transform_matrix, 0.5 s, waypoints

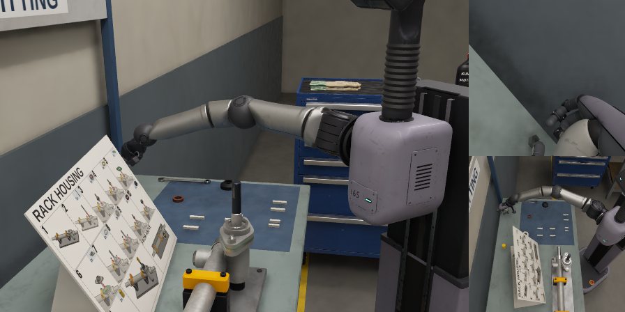R 520 -634 17, 5 -4 -100, 79 -60 6, 14, tips 14 21 90, 14 58 91, 6 37 62, -8 34 55. Base. Camera 782 759 572, -41 -86 -31, -90 43 -1
matrix: 0.605 0.794 0.047 0.520 0.796 -0.604 -0.037 -0.634 -0.001 0.060 -0.998 0.017; gripper: 0.014; thumb: 0.014 0.021 0.090; index: 0.014 0.058 0.091; middle: 0.006 0.037 0.062; ring: -0.008 0.034 0.055
base: 0.000 0.000 0.000

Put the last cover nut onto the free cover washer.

matrix: 0.626 0.779 0.038 0.516 0.780 -0.625 -0.034 -0.636 -0.003 0.051 -0.999 0.003; thumb: 0.014 0.020 0.090
